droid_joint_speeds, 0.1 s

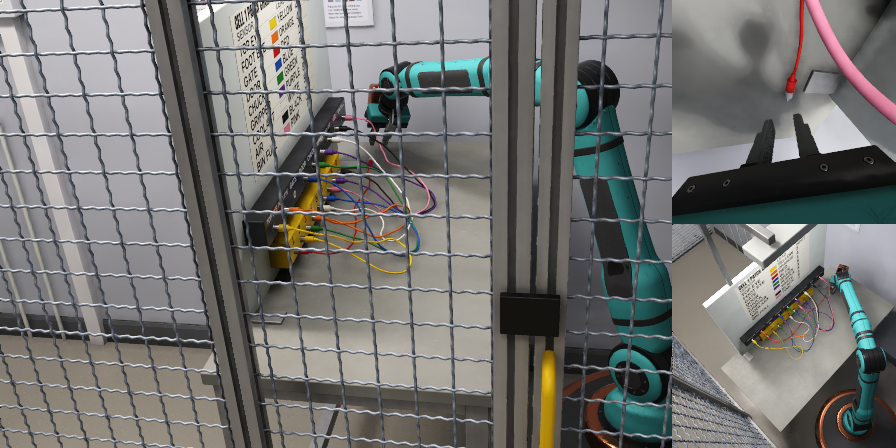R joints 17 16 87 -3 47 29, 889 -262 66, 47 -18 -86, 65 74 19, 27. Camera -253 1452 901, 54 -70 -47, -82 -57 -9

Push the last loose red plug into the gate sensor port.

[-0.09, 0.01, 0.04, -0.14, 0.04, 0.39, 0.75]
